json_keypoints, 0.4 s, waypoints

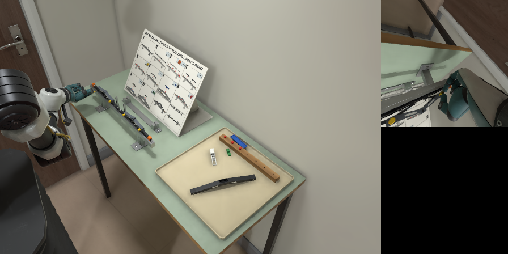R 570 -427 95, 19 -98 -7, 74 19 -64, 0, tips 17 34 107, 20 53 108, 7 44 67, -9 40 59, -20 39 54. Base. Camera -604 -260 916, 64 -35 -68, -48 -88 0
{"arm": {"points": [547.0, -309.7, 103.8, 562.1, -429.1, 101.5, 576.9, -425.3, 88.6], "thumb": [17.4, 34.1, 106.8], "index": [19.7, 52.7, 107.8], "middle": [6.7, 44.0, 66.8], "ring": [-9.4, 40.1, 59.0], "little": [-20.5, 38.8, 53.7]}, "base": [0.0, 0.0, 0.000]}

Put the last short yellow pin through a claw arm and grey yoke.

{"arm": {"points": [545.8, -310.9, 103.7, 560.8, -430.4, 101.2, 575.7, -426.5, 88.3], "thumb": [17.7, 37.9, 104.8], "index": [19.9, 48.7, 105.7], "middle": [6.7, 44.0, 66.7], "ring": [-9.6, 40.3, 58.6], "little": [-19.8, 38.8, 54.1]}}
